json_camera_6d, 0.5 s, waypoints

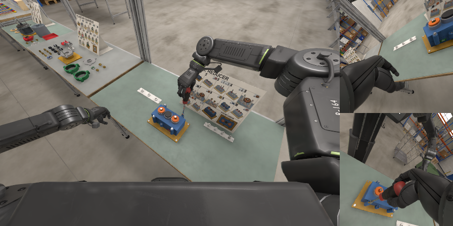R 78 -92 544, 0 56 83, -78 52 -35, 30, tips 13 17 105, 20 60 106, 5 59 105, -8 34 55, -18 33 50. L -322 36 584, 0 56 83, -17 82 -55, 10, tips 13 -24 105, 13 -56 106, 5 -37 62, -9 -34 55, -18 -33 50. Base. Head 0 56. Camera 1547, 0 -56 -83
{"right": {"position": [0.078, -0.092, 0.544], "rotation": [0.630, 0.645, -0.433, -0.777, 0.522, -0.352], "gripper": 0.030, "thumb": [0.013, 0.017, 0.105], "index": [0.020, 0.060, 0.106], "middle": [0.005, 0.059, 0.105], "ring": [-0.008, 0.034, 0.055], "little": [-0.018, 0.033, 0.050]}, "left": {"position": [-0.322, 0.036, 0.584], "rotation": [0.986, 0.141, -0.094, -0.169, 0.817, -0.552], "gripper": 0.010, "thumb": [0.013, -0.024, 0.105], "index": [0.013, -0.056, 0.106], "middle": [0.005, -0.037, 0.062], "ring": [-0.009, -0.034, 0.055], "little": [-0.018, -0.033, 0.050]}, "base": [0.000, 0.000, 0.000], "head": [0.001, 0.976]}

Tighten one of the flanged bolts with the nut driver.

{"right": {"position": [0.079, -0.092, 0.544], "rotation": [0.073, 0.830, -0.553, -0.997, 0.063, -0.036], "gripper": 0.012, "thumb": [0.014, 0.038, 0.099], "index": [0.019, 0.048, 0.103], "middle": [0.005, 0.051, 0.102], "ring": [-0.008, 0.034, 0.052], "little": [-0.017, 0.033, 0.048]}, "left": {"position": [-0.322, 0.036, 0.583], "rotation": [0.985, 0.142, -0.097, -0.172, 0.817, -0.550], "gripper": 0.010, "thumb": [0.013, -0.023, 0.105], "index": [0.013, -0.055, 0.106], "middle": [0.005, -0.036, 0.062], "ring": [-0.009, -0.034, 0.055], "little": [-0.018, -0.033, 0.050]}, "base": [0.000, 0.000, 0.001], "head": [-0.002, 0.976]}
